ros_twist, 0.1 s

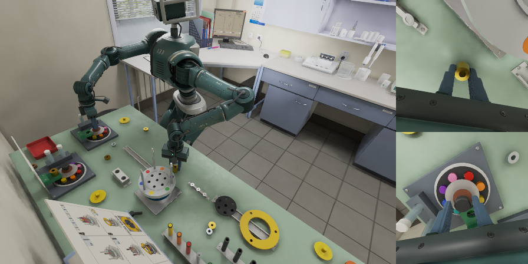R 503 99 79, 0 1 -100, -16 99 1, 37. L 191 481 28, 0 1 -100, 81 -59 0, 25. Base. Camera 387 1051 739, -36 -69 -63, -91 41 7

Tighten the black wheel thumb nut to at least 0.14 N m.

right_twist: {linear: {x: 0.004, y: -0.005, z: -0.001}, angular: {x: 0.04, y: 0.00, z: 2.03}}
right_gripper: {position: 0.037}
left_twist: {linear: {x: 0.000, y: 0.000, z: 0.000}, angular: {x: 0.00, y: 0.00, z: 0.00}}
left_gripper: {position: 0.017}
cmd_vel: {linear: {x: 0.000, y: 0.000}, angular: {z: 0.00}}
